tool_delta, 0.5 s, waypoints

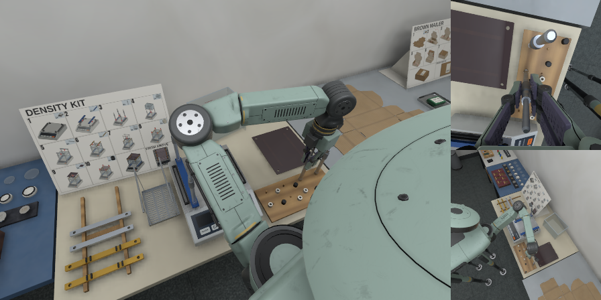R 280 598 470, 0 100 0, 55 0 -84, 15. Base. Camera 1542, 1 76 65, 100 -1 0

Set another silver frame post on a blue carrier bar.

R500500500500500500485 B500500500
